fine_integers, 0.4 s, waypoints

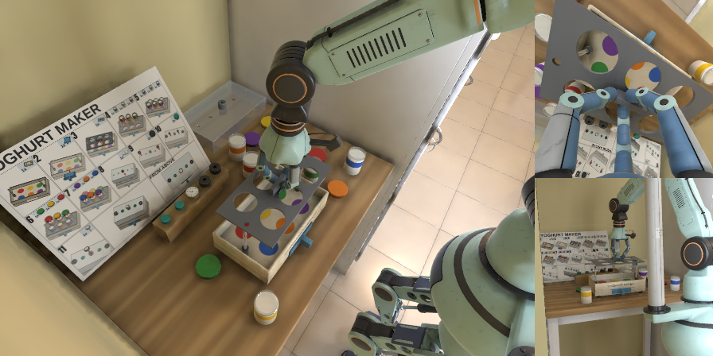R 430 172 1001, 0 0 -100, -3 100 0, 12, tips 0 -19 145, 10 5 146, -10 5 146. Base. Camera 221 545 1527, 34 -53 -78, -81 -59 4
43034,17218,100124,-474,31365,-41,1172,0,-1887,14516,1005,524,14579,-1013,517,14603,0,0,0

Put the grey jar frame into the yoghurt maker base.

43163,17496,99261,-490,31360,-43,0,0,-786,14016,-975,-214,13377,987,-183,13403,2,10,-1
